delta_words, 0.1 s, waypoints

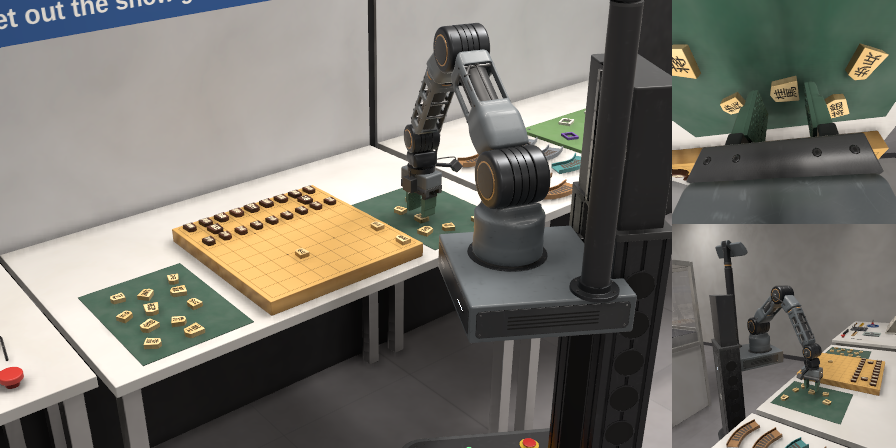R 186 934 2012, 0 100 0, 59 0 -81, 44. Base. Camera 968, -1 44 90, 100 3 0

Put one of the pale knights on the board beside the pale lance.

R down 18 tipaway 0 close 19 B500500501
